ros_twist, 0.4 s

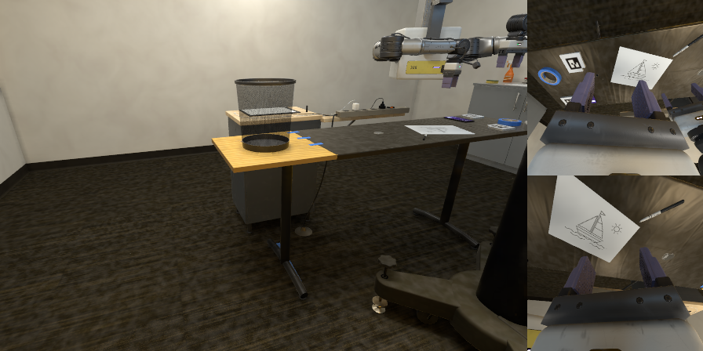R 343 32 984, 0 0 -100, 77 -64 0, 71. L 383 250 1077, 0 0 -100, 14 -99 0, 60. Base. Camera 1952 -685 1111, -92 -13 -37, -13 99 -1

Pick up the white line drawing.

right_twist: {linear: {x: -0.072, y: 0.031, z: -0.080}, angular: {x: 0.00, y: -0.01, z: 0.67}}
right_gripper: {position: 0.075}
left_twist: {linear: {x: 0.000, y: 0.000, z: 0.000}, angular: {x: 0.00, y: 0.00, z: 0.00}}
left_gripper: {position: 0.060}
cmd_vel: {linear: {x: 0.000, y: 0.000}, angular: {z: 0.000}}
